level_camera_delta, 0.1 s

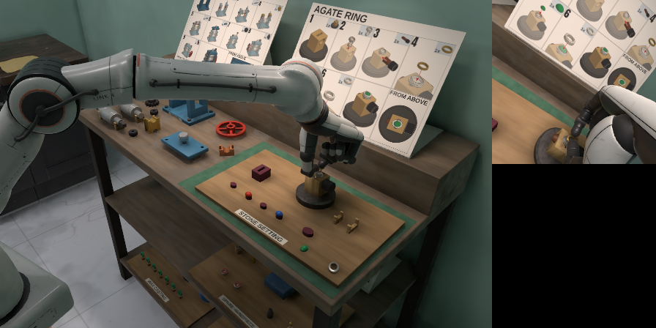R 171 552 797, -1 100 0, 75 1 66, 0, tips 25 50 154, 27 79 157, 9 63 92, -14 59 82, -31 59 74. Camera 641, 0 55 83, 100 0 0

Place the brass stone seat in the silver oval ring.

R500504500500500500501t501504498i500497499m500499500r500500500l501499500
